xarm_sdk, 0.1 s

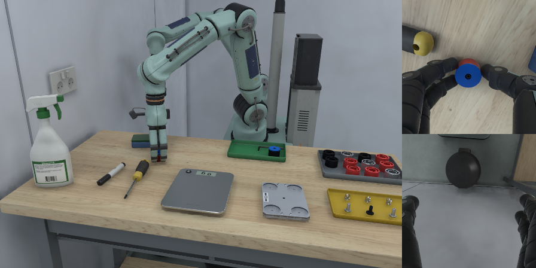R 527 70 70, 0 0 -100, 0 100 0, 152, tips 0 -92 177, 15 90 178, -15 90 178. L 340 623 25, 0 0 -100, 42 -91 0, 34, tips 0 30 177, 15 -25 178, -15 -28 178. Camera -28 1621 496, 20 -91 -36, -98 -21 0
right.set_servo_cartesian([526.9, 70.3, 70.2, -180.0, 0.0, 180.0])
right.set_gripper_position(850)
right.move_thumb(0.0, -91.8, 176.7)
right.move_index(15.2, 90.1, 178.2)
right.move_middle(-15.2, 90.1, 178.2)
left.set_servo_cartesian([340.3, 623.2, 24.9, 179.9, -0.1, 25.0])
left.set_gripper_position(188)
left.move_thumb(0.0, 29.6, 176.9)
left.move_index(15.2, -25.3, 178.4)
left.move_middle(-15.2, -28.1, 178.4)

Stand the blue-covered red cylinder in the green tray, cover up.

left.set_servo_cartesian([340.2, 623.0, 24.9, 179.9, -0.1, 25.0])
left.set_gripper_position(91)
left.move_thumb(0.0, 17.6, 173.9)
left.move_index(15.2, -19.3, 176.4)
left.move_middle(-15.2, -19.1, 176.3)
